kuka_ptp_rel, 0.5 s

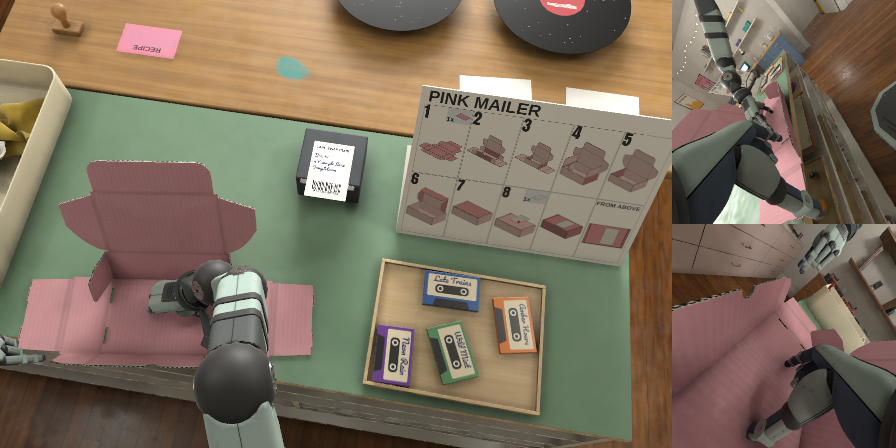R joints 125 -11 4 87 -41 -19 -53, 503 17 12, 0 1 -100, 9 100 1, 58, tips 12 -9 102, 13 86 105, 5 37 62, -8 34 55. L joints 163 63 6 119 23 -37 -107, 395 258 79, 3 -11 -99, -24 96 -11, 60, tips 12 10 103, 13 -89 104, 5 -36 63, -9 -34 56. Torso joints 618. Base. Camera 224 -263 1100, 38 0 -92, 1 -100 1

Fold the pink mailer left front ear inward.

R: PTP_REL {A1 0.06, A2 0.01, A3 -0.02, A4 0.11, A5 -0.03, A6 0.05, A7 -0.05}
R: GRIP(42.6)
L: PTP_REL {A1 -6.59, A2 1.75, A3 -0.31, A4 1.46, A5 -2.85, A6 2.68, A7 -6.30}
L: GRIP(60.5)
